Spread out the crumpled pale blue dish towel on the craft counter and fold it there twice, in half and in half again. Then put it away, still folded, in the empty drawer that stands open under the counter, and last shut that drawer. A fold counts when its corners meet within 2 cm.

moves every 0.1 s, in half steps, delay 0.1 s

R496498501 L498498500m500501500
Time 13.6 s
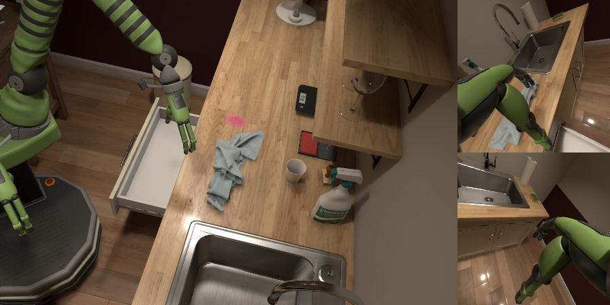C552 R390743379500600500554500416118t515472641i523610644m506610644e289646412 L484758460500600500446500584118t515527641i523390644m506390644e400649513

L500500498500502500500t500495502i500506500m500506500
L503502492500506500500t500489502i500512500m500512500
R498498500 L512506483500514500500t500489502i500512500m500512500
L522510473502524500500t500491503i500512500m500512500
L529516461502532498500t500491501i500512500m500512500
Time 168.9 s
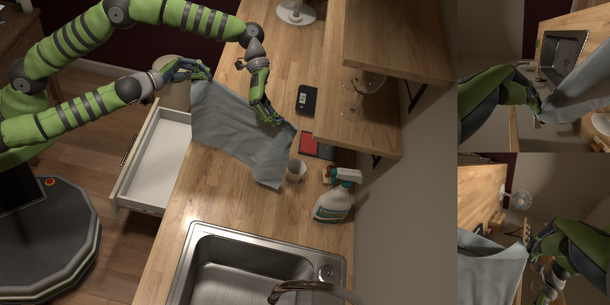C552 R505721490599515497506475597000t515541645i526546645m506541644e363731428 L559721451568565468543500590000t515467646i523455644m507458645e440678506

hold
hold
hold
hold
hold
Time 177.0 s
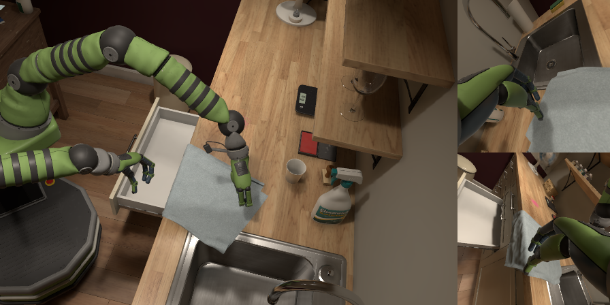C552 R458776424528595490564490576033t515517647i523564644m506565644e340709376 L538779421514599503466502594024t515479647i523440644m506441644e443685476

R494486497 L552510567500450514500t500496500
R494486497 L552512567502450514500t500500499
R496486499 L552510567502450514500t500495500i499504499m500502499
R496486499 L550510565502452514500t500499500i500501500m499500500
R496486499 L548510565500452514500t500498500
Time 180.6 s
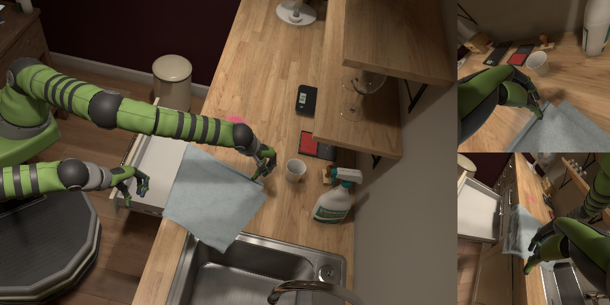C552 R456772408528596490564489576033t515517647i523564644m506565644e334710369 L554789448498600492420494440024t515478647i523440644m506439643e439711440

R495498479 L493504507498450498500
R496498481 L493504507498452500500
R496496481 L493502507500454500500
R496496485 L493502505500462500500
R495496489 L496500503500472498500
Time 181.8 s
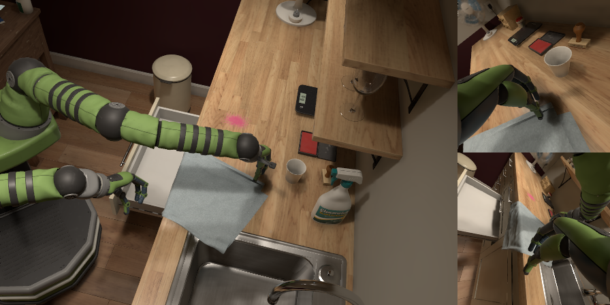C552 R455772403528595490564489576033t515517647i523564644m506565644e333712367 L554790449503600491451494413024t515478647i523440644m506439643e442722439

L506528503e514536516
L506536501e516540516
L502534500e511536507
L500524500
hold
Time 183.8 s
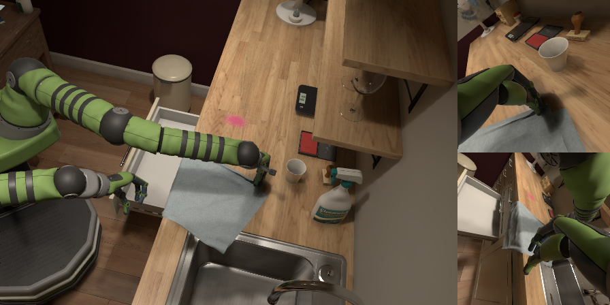C552 R455772403528595490564489576033t515517647i523564644m506565644e333712367 L554797448503600491452494412000t515470646i524458645m506457645e444728440

Lt501487499i497508496m499505497
Lt501483499i497510495m499506497
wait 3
L496492498t502476497i495513493m500507496
L499486496t502473497i495514493m500508496
L502476488500504500500i495515492
L505470478500506500500
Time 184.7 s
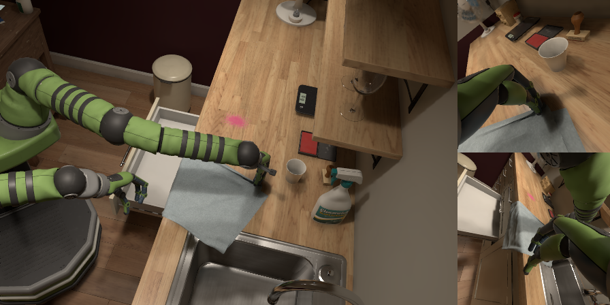C552 R455772403528595490564490576033t515517647i523564644m506565644e333712367 L554797447502600491452494412000t514469646i523458644m506457644e444727440

L508474469498512500500i494514492
L511484461498516500500
L511496461498516498500
L511506465500514498500t503474496
L505510474
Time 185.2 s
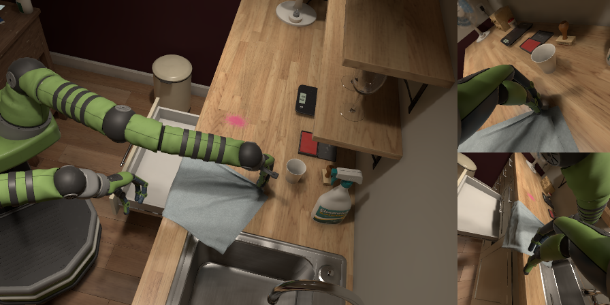C552 R455772403528595490564489576033t515517647i523564644m506565644e333712367 L557793441502600491446493416000t514468646i524459644m506457644e445727443

L502512482500506500500
Lm500509495
L498502498
hold
Lt503473496
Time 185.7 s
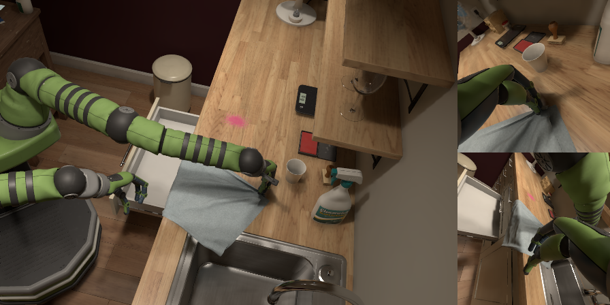C552 R455772403528595490564489576033t515517647i523564644m506565644e333712367 L558796438501600491442493419000t514468646i523459644m507457644e447730444

hold
hold
Lm498510495
hold
hold
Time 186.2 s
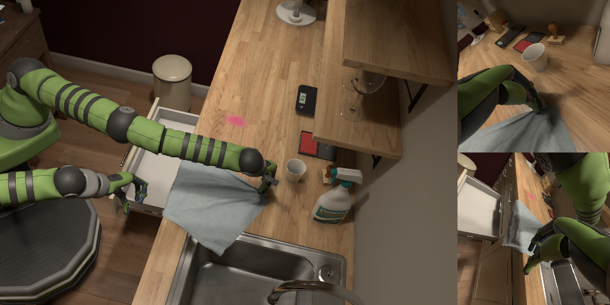C552 R455772403528595490564490576033t515517647i523564644m506565644e333712367 L558796438502600491442493419000t513467646i523459644m507456644e447730444

Li495514492
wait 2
R497500508 L496496503496498499500
R498502518500496498500 L496494503490498499500
R500506534501492494500e508518501 L495490507478496497500
R502508547501488492500e512522504 L495488507470496498500
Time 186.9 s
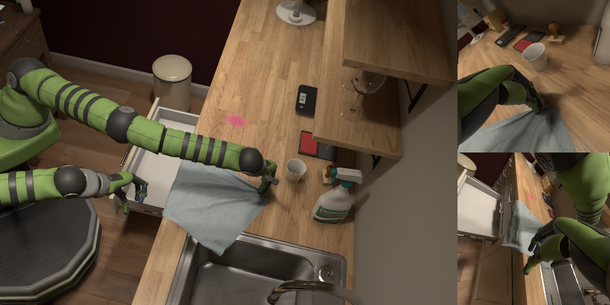C552 R455772404528595490564489576033t515517647i523564644m506565644e333712367 L558796438501599489443492418000t513467646i523459644m506456645e447730444

R504512559499486490500e513526506 L493486511462494497500
R506514565500484488500 L493484511456492496500
R505514571500484488500 L493484511454492496500
R505514573502484486500 L492484513452492496500
R505516573502484488500 L493486511452492498500m499511494
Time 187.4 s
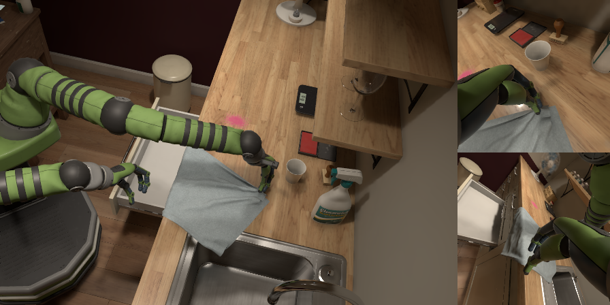C552 R457774415535593493556486582033t515517647i523564644m506565644e335715368 L558793438504594465446473420000t513467646i523459644m506456645e445719444

R505516571502482486500 L493486511452492498500
R505516569500484488500 L495488509454492498500
R506514563502484488500 L495488509458492497500e509464539
R503510551501488490500 L495490507466494498500
R501508538501490492500 L495490505476496497500
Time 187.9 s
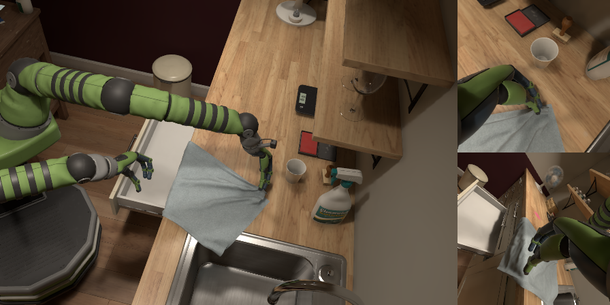C552 R459778428543590497545481587033t515517647i523564644m506565644e339720371 L557791438508578438449450430000t513467646i523459644m506456645e446708452

R499502522 L496492503484498498500
R498500512
hold
hold
hold
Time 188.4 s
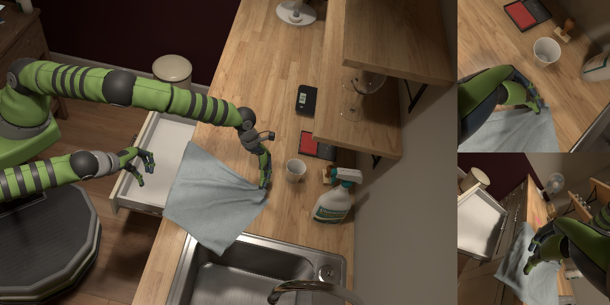C552 R460779433546589499541479589033t515517647i523564644m506565644e340722372 L557789439510571430450443435000t513467646i523459644m506456645e446705455

hold
R499498508
R503500523501496494500
R512504546502492488500e516512518
R523510572503486478500e526518530
R532514597502484470500e535520543
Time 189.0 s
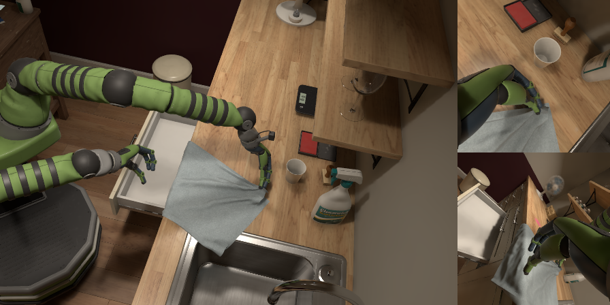C552 R462779437549587501538478590033t515517647i523564644m506565644e341723373 L557789439510571430450443435000t513467646i523459644m506456645e446705455

R539518618501482462500e543526556
R543520637500484456500e548532567
R543526647498486451500e552534579
R541532649495490447500e549538585
R536540646489496446500
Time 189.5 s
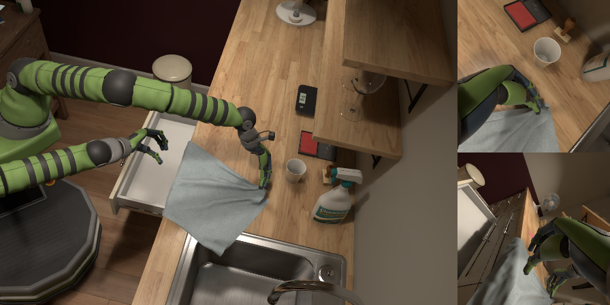C552 R471782462569572508521470593033t515517647i523564644m506565644e349727383 L557789439510571430450443435000t513467646i523459644m506456645e446704455

R529548635483502445500e546542597
R522552622479508447500e543548600
R513558604474512450500e538552598
R505564587470516454500e530546597
R495564570465520459500e527546590
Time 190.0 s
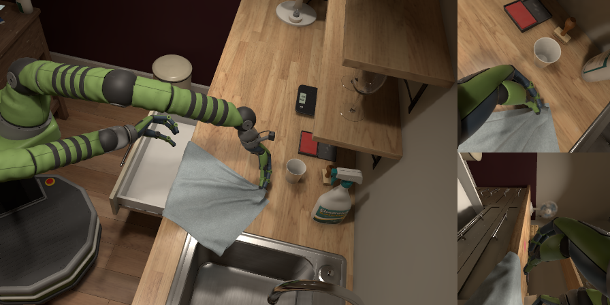C552 R479791486589545499513476596033t515517647i523564644m506565644e358734402 L557789439510571430450443435000t513467646i523459644m506456645e446704455

R487562555464520465500e519536585
R483556540465520471500e515536574
R482546528469518478500e512528566
R484538518474516483500e506526549
R486524512481510489500
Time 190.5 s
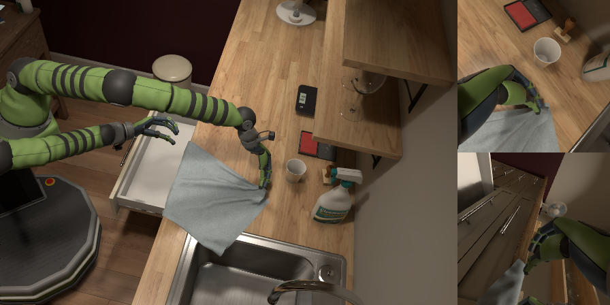C552 R477801494595522480522494597032t515517647i523564644m506565644e362741417 L557789439510571430450443435000t513467646i523459644m506456645e446704455

R489514507489506494500
hold
hold
hold
R508500497
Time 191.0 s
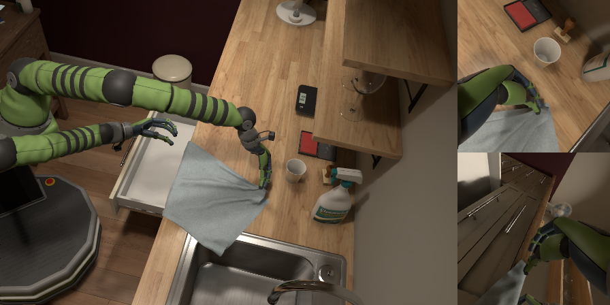C552 R476803495595518475526500597032t515517647i523564644m506565644e363743422 L557789439510571430450443435000t513467646i523459644m506456645e446705455

R521502495
R541504491
R554508489500500498500
R558508487
R554508487
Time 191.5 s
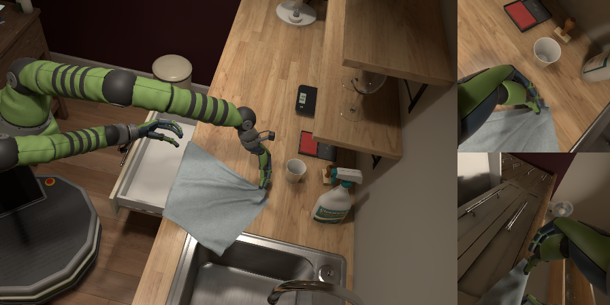C552 R483805494595517475526500597032t515517647i523564644m506565644e363745424 L557789439510571430450443435000t513467646i523459644m506456645e446705455

R542506489
R527502491
R515502496
R504498497
hold
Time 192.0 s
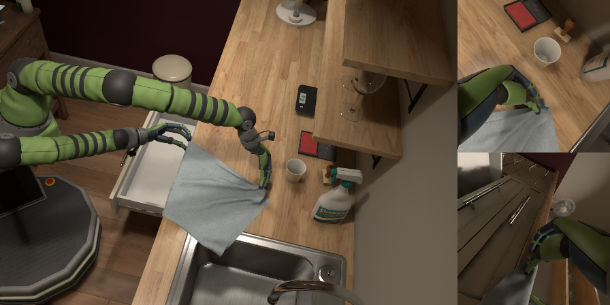C552 R490806492595517475526500597032t515517647i523564644m506564644e363751429 L557789439510571430450443435000t513467646i523459644m506456645e446705455

hold
Rt500501500
hold
Rt500502500i500498500m500497500
Rt500504500i500495500m500495500
R499496496m500495500
R499496494t500505500i500495500m500495500
R499496492t500505500i500495500m500495500
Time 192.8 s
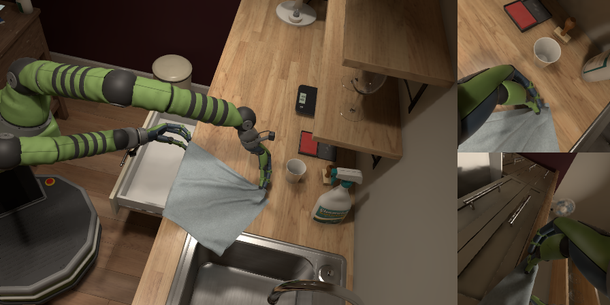C552 R490806492595517475526500597026t515519647i523560644m506559644e363751429 L557789439510571430450443435000t513467646i523459644m506456645e446705455

R499496492t500505500i500495500m500495500
R499496492t500505500i500495500m500495500
R499496490t500505500i500495500m500495500
R499496490t500505500i500495500m500495500
R499496490t500505500i500495500m500495500
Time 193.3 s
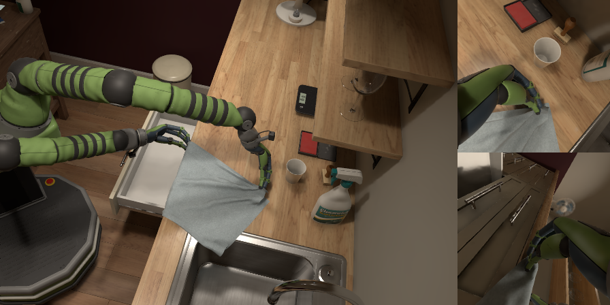C552 R490806490595517474526500597013t515524646i523552644m506552644e363750428 L557789439510571430450443435000t513467646i523459644m506456645e446705455

R499496492t500505500i500495500m500495500
R499496492t500505500i500495500m500495500
R501496492t500505500i500495500m500495500
R501496494t500505500i500495500m500494500
Rt500505500i500495500e498508498
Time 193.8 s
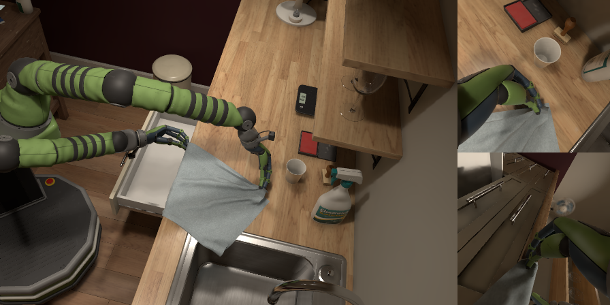C552 R489806489595517475526500597001t515529646i523545644m506545644e363750427 L557789439510571430450443435000t513467646i523459644m506456645e446705455

Rt500501500i500497499m500499499
Rt501510500i498494497m500496498
Rt501521499i496489494m499493496
Rt502528497i495485492m499491495
hold
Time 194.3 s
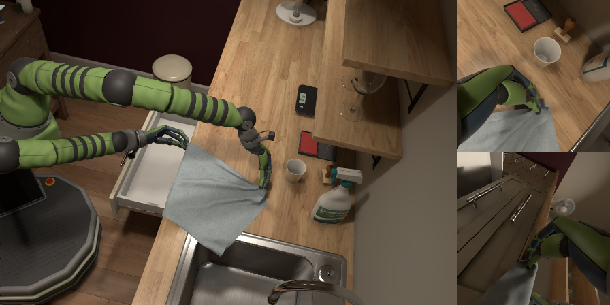C552 R489806489595517475526500597000t515529646i523543644m506543644e363751426 L557789439510571430450443435000t513467646i523459644m506456645e446705455

hold
Rt502527497i494488493m499491495
hold
hold
Rt503527497
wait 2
R494492499 L494496503
R486486500t503531496i494487492m500489494 L487496504t504470495i494516491m499512493
R474476501t504532495i494486492 L481492504t504469495
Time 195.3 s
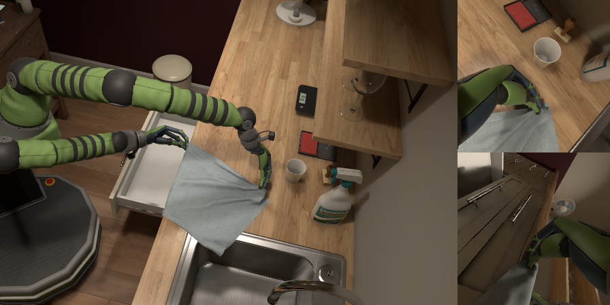C552 R489806489595517475526500597000t513530646i524540643m505543644e363751426 L557789439510571430450443435000t513467646i523459644m506456645e446705455

R466464500t504529496i494488493m500490494 L478488501i494516491m499513493
R466448496t504521498i497490495m500492496 L478482497t505469495i493513492
R473434490t505514500i502492497m500494497e500442466 L479478489
R478426481e497440463 L479472479500500502500e493488493
R480424471498500498500e494440457 L478468469498498502500e484484484
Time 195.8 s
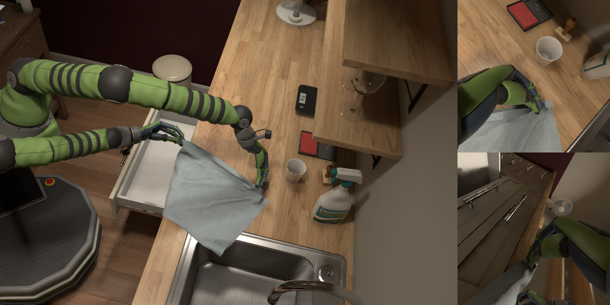C552 R485799488595517475526500597000t512530646i521542644m506544645e363742421 L554788438510570430450443435000t511466646i523462643m505456645e444700454

R477424461499500496500t503515499i498493496e488440450 L475464458496498503500e482484482
R473428456e487444446 L474462454494498503500e481482479
R475442458499500496500 L475468458
R480456467 L480474467496500503500
R486472480 L486482480
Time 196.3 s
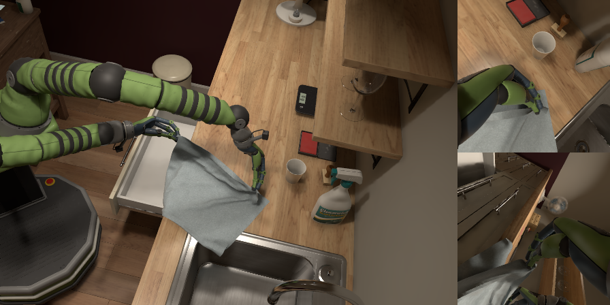C552 R480785481596515475526500597000t513530646i522542644m506544645e360731411 L550782431509569428452440436000t512466646i523462643m505456645e439696451

hold
L496494498498500500500
R498496500500502498500 L496496499
R498498500
hold
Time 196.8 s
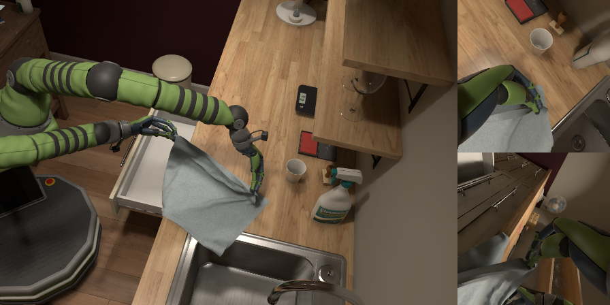C552 R479782479596514474526500597000t513530646i522542644m506544645e359728408 L548780429508568427452439437000t512466646i523462643m505456645e438695450

hold
hold
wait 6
R491488491 L491488491
R482478482 L482476480498498500500
R469460462498500498500 L467456457
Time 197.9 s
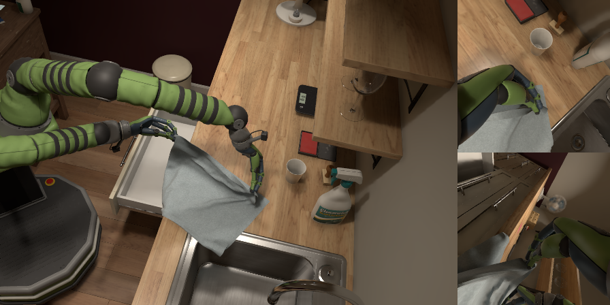C552 R479782478596514474526500596000t513530646i522542644m506544645e359728408 L548779428509568427452438437000t512466646i523462643m505456645e438695450

R455444446 L455440440496498499500
R447430431499498496500e460440420 L444424422494498501500
R440422422e451436411 L436416415494498501500
R436418417499500496500e445438410 L433412409494498501500
R434416417499500496500t503517499i498492496m500493496 L431412406494498501500
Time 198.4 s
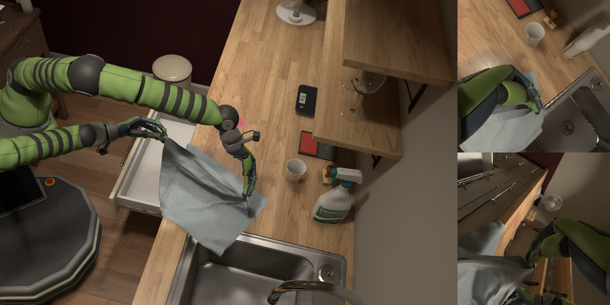C552 R470771467596512475526500597000t513530646i522542644m506544645e354718396 L539767415510565425454436439000t512466646i523462643m505456645e429687446

R431420412499500496500t503520499i498490495m500492496 L432416404492496501500
R429426408499500496500t503523498i497489494m500491495 L428424402492496501500
R424432403499500496500t503520499i497491495m499492496e417444413 L424432399492498501500e430470465
R420436401499500496500t503523498i496490495m499491495e411454410 L421438397494498501500
R418440399499500496500t503515499i497493497m499493497 L419442397494498501500
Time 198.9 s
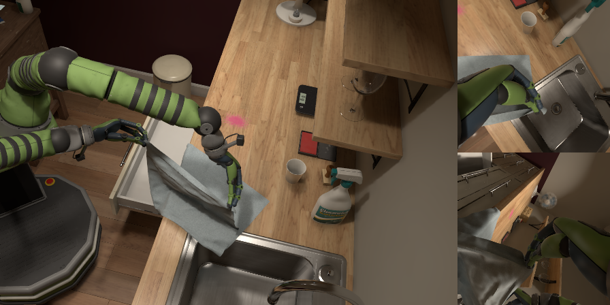C552 R457756449596509475526500597000t513530646i523541643m507544645e340705380 L526752396511562422455433441000t512466646i523462643m505456645e416678440

R419442397499500496500t503518499i497492496m499492496 L417446394494498501500
R420446401499500496500t503516499i497493496m499493496 L420448399494498501500
R425450408499500496500t503515499 L425452408494498501500
R437460423499500496500e415482443 L439460426494498501500
R453468443e435492457 L453470443
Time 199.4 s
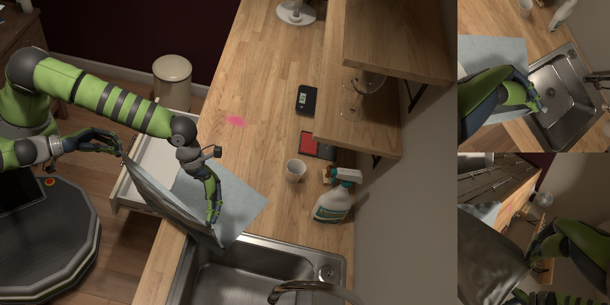C552 R442745430597507475525500597000t513530646i522541643m506544645e320696364 L511742377512559420457431443000t512466646i523462642m505456645e402674433

R472480468 L472482468
R486490484 L484490484
hold
hold
hold
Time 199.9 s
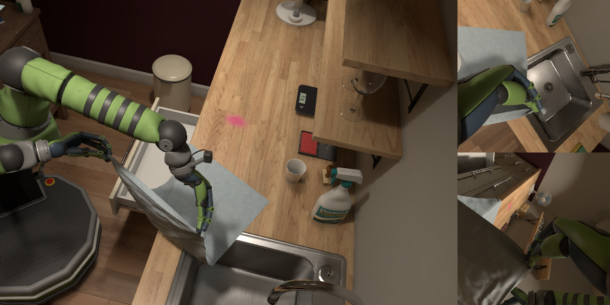C552 R437742424597506475525500597000t513530646i522541643m506544645e312695358 L506740371512558419457429444000t512466646i523462642m505456645e397673432

hold
hold
hold
hold
hold
hold
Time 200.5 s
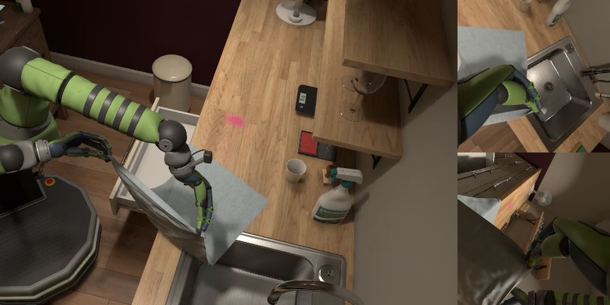C552 R437742424597506475525500597000t513530646i522541643m506544645e312695358 L506740371512558419457429444000t512466646i523462642m505456645e397673432

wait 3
R506494515 L508496513
R518492531 L520492529
R537488555 L541488556
R555486576500502498500 L556486578e545500528
R565484591 L569484594e554502535
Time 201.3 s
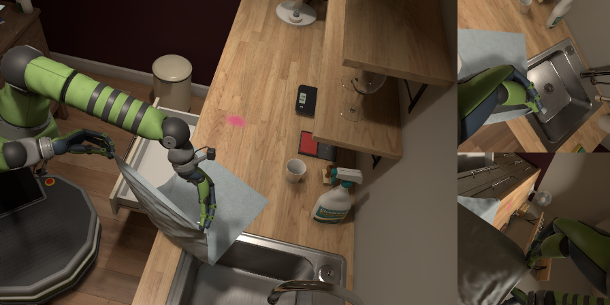C552 R440742427597506475525500597000t513530646i522541643m506544645e315694361 L509739374512558419457429444000t512466646i523462642m505456645e399672433

R570486598t503517499 L574486598e560506538
R570500598t503520498i498491495m499492495 L574500598500500498500e564512537
R566518595t504523498i497489494m499491495 L570520594504502497500
R563550591t504526497i496488493m499490494e586552568 L565548587508504497500
R560574584t504529497i495487493m500489494 L562570581513506496500
